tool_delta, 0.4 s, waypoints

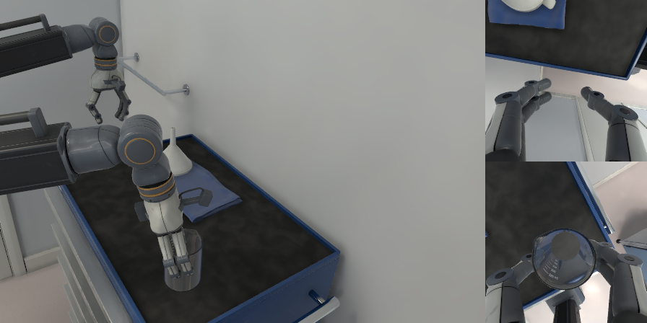R -62 508 521, 26 96 4, 18 0 -98, 61, tips 0 -42 145, 12 37 147, -12 36 146. L -346 483 1038, -1 100 -1, -72 -1 -69, 45, tips 0 31 146, 12 -30 147, -12 -30 146. Camera 603, 5 50 87, 99 -10 0

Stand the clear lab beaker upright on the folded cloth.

R506479495501499500485t500514498i500488498m500490498 L499500500500500500501t500500499i500500500m500499501
